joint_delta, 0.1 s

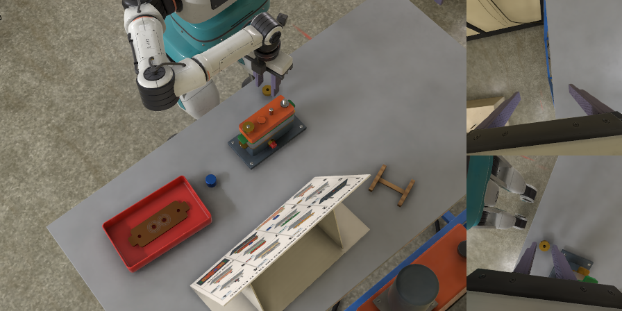R joints 110 31 -99 122 -75 82 -13, 336 -85 952, 0 0 -100, 98 21 0, 41. L joints -35 134 26 72 129 -86 4, 493 453 1059, 0 0 -100, 0 -100 0, 128. Torso joints 330. Base. Camera 1082 -727 2562, -36 24 -90, 65 76 -6

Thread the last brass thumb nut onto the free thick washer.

R498500498501497498502500 B500500500
